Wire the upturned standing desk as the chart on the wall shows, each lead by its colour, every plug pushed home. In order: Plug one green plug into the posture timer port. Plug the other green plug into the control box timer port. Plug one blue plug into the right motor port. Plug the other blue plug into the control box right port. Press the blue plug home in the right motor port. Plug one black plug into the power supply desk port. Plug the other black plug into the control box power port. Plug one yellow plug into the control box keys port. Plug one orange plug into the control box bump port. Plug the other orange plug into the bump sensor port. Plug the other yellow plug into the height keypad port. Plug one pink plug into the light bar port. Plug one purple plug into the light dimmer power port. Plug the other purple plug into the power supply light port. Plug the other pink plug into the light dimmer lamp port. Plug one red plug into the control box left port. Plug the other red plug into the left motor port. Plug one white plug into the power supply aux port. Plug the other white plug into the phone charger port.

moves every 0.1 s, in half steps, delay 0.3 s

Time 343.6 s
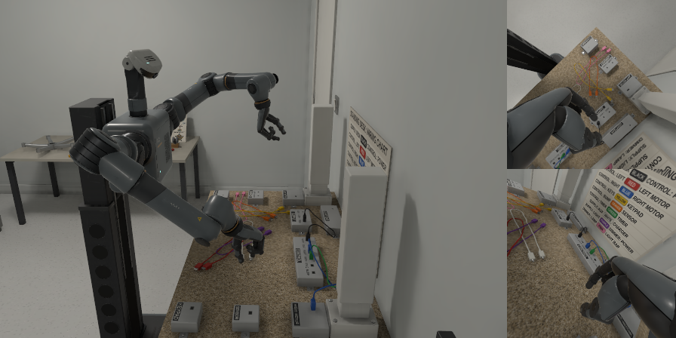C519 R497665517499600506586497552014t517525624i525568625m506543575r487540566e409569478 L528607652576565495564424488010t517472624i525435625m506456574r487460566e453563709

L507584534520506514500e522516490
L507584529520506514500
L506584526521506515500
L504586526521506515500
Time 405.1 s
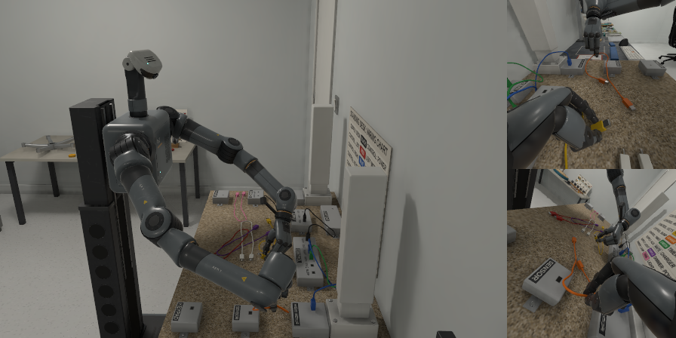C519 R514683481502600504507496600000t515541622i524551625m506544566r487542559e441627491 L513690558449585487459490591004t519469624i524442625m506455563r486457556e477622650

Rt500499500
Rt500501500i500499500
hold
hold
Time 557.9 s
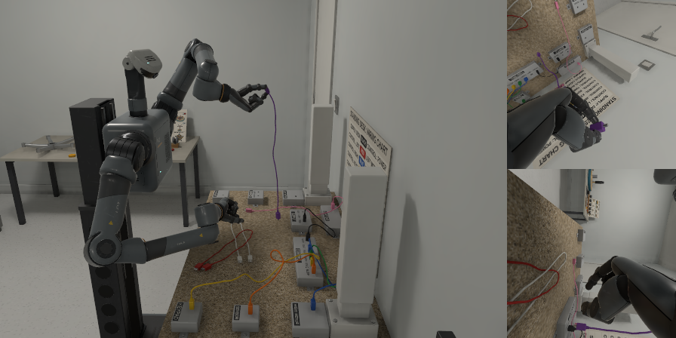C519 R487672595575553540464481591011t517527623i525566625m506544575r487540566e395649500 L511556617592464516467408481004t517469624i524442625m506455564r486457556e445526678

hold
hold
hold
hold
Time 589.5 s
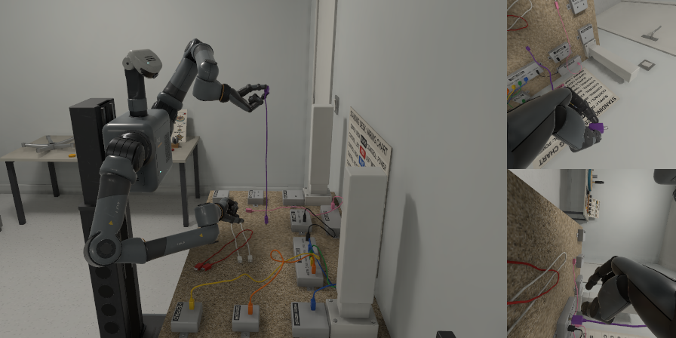C519 R487672595575553540464481591011t517527623i525566625m506544575r487540566e395649500 L511556617592464516467408481004t517469624i524442625m506455564r486457556e445526678

hold
hold
hold
hold
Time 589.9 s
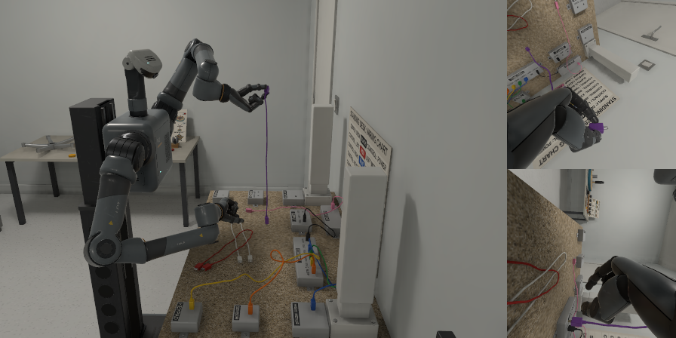C519 R487672595575553540464481591011t517527623i525566625m506544575r487540566e395649500 L511556617592464516467408481004t517469624i524442625m506455564r486457556e445526678

hold
hold
hold
hold
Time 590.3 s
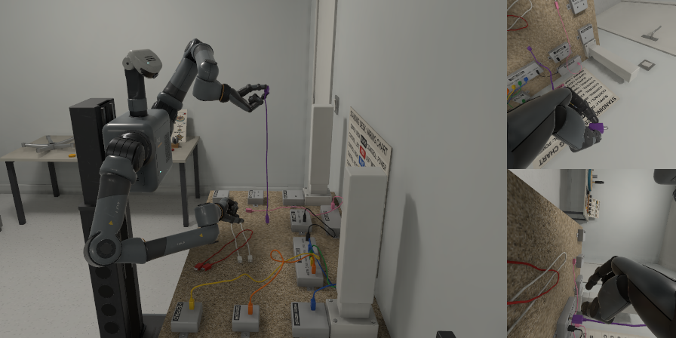C519 R487672595575553540464481591011t517527623i525566625m506544575r487540566e395649500 L511556617592464516467408481004t517469624i524442625m506455564r486457556e445526678

hold
hold
hold
hold
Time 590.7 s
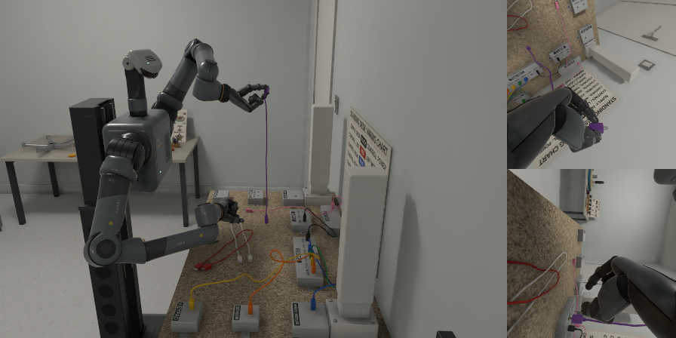C519 R487672595575553540464481591011t517527623i525566625m506544575r487540566e395649500 L511556617592464516467408481004t517469624i524442625m506455564r486457556e445526678

hold
hold
hold
hold
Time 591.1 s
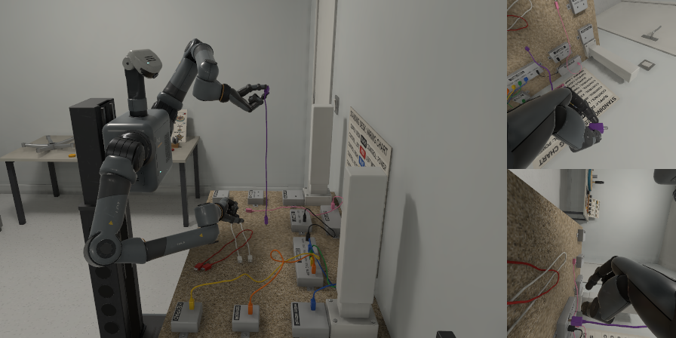C519 R487672595575553540464481591011t517527623i525566625m506544575r487540566e395649500 L511556617592464516467408481004t517469624i524442625m506455564r486457556e445526678

hold
hold
hold
hold
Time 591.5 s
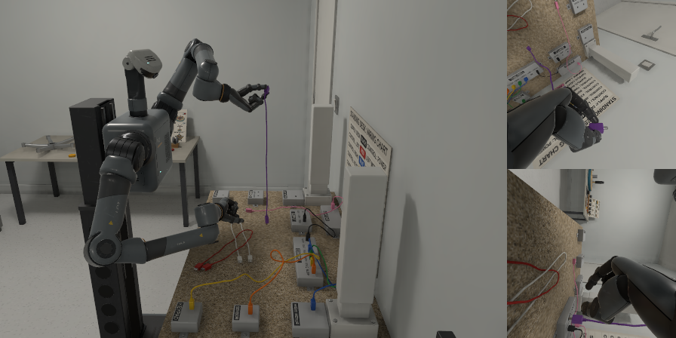C519 R487672595575553540464481591011t517527623i525566625m506544575r487540566e395649500 L511556617592464516467408481004t517469624i524442625m506455564r486457556e445526678

hold
hold
hold
hold
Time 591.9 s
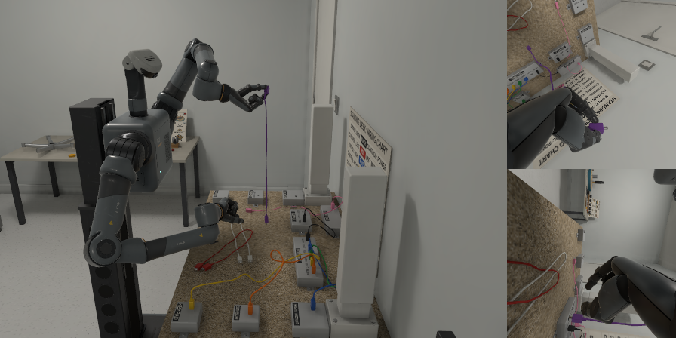C519 R487672595575553540464481591011t517527623i525566625m506544575r487540566e395649500 L511556617592464516467408481004t517469624i524442625m506455564r486457556e445526678

hold
hold
hold
hold
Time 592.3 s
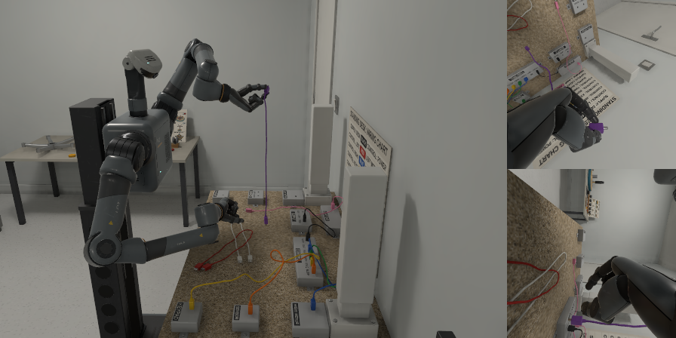C519 R487672595575553540464481591011t517527623i525566625m506544575r487540566e395649500 L511556617592464516467408481004t517469624i524442625m506455564r486457556e445526678

hold
hold
hold
hold
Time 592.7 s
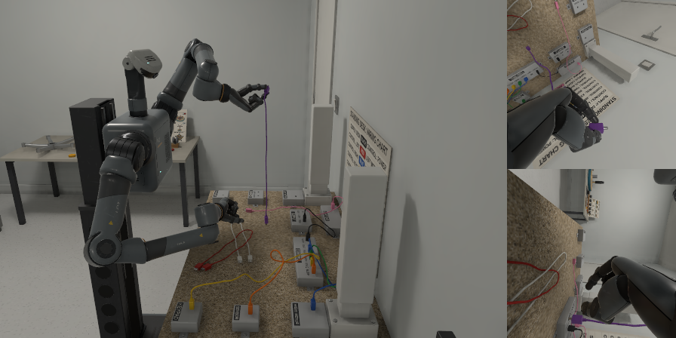C519 R487672595575553540464481591011t517527623i525566625m506544575r487540566e395649500 L511556617592464516467408481004t517469624i524442625m506455564r486457556e445526678

hold
hold
hold
hold
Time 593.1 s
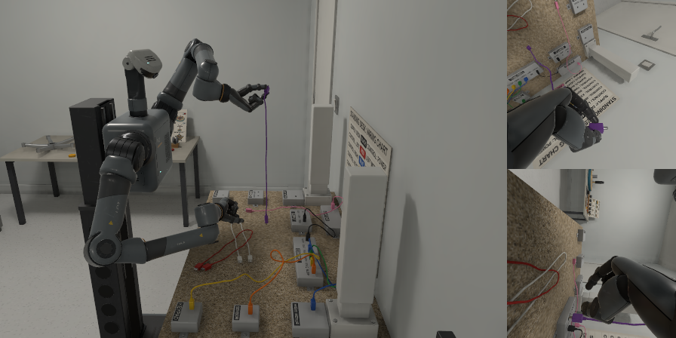C519 R487672595575553540464481591011t517527623i525566625m506544575r487540566e395649500 L511556617592464516467408481004t517469624i524442625m506455564r486457556e445526678

hold
hold
hold
hold
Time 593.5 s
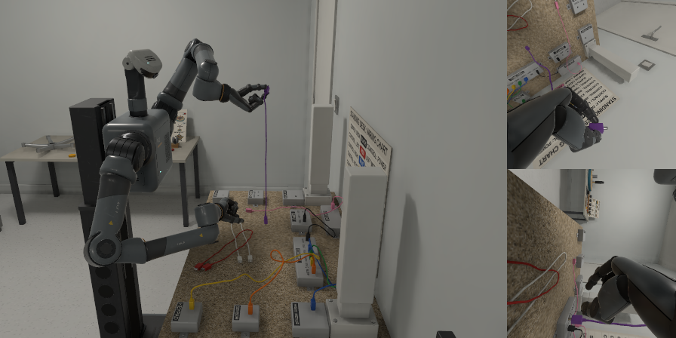C519 R487672595575553540464481591011t517527623i525566625m506544575r487540566e395649500 L511556617592464516467408481004t517469624i524442625m506455564r486457556e445526678

hold
hold
hold
hold
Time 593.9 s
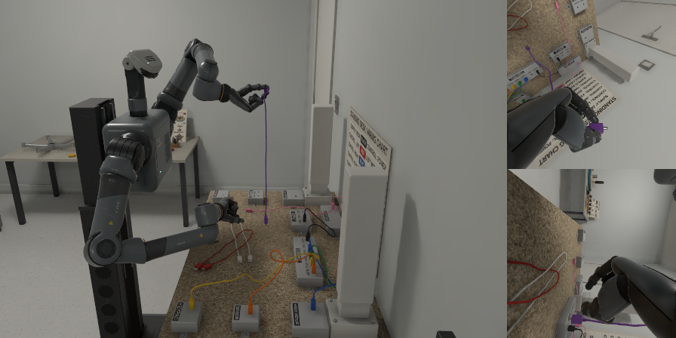C519 R487672595575553540464481591011t517527623i525566625m506544575r487540566e395649500 L511556617592464516467408481004t517469624i524442625m506455564r486457556e445526678

hold
hold
hold
hold
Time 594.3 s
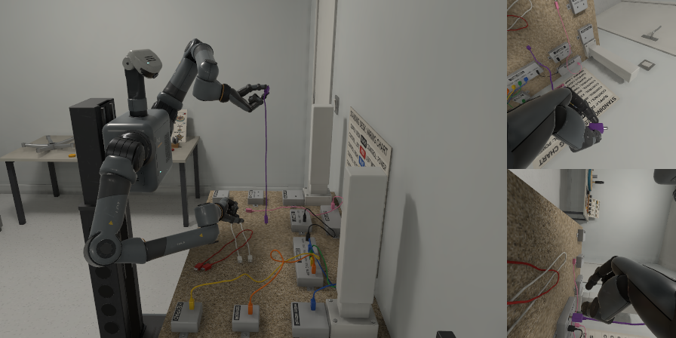C519 R487672595575553540464481591011t517527623i525566625m506544575r487540566e395649500 L511556617592464516467408481004t517469624i524442625m506455564r486457556e445526678

hold
hold
hold
hold
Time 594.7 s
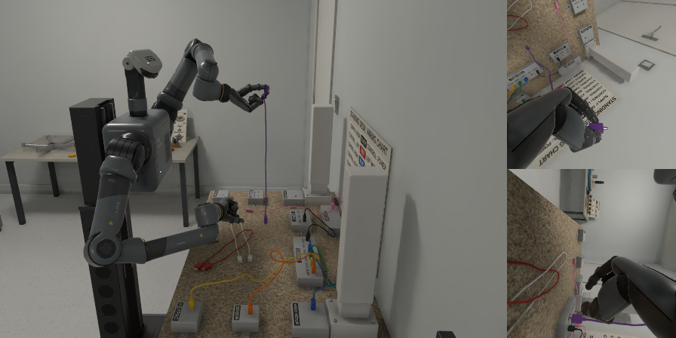C519 R487672595575553540464481591011t517527623i525566625m506544575r487540566e395649500 L511556617592464516467408481004t517469624i524442625m506455564r486457556e445526678

hold
hold
hold
hold
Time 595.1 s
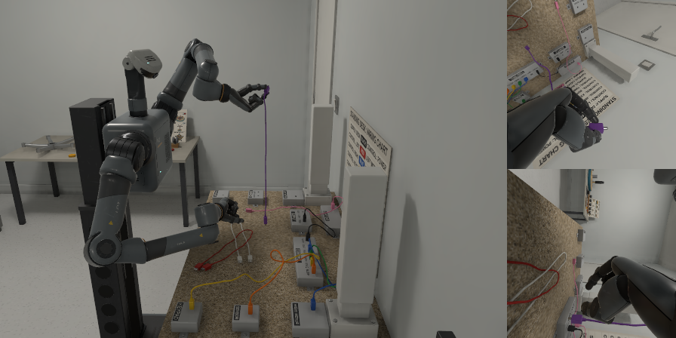C519 R487672595575553540464481591011t517527623i525566625m506544575r487540566e395649500 L511556617592464516467408481004t517469624i524442625m506455564r486457556e445526678

hold
hold
hold
hold
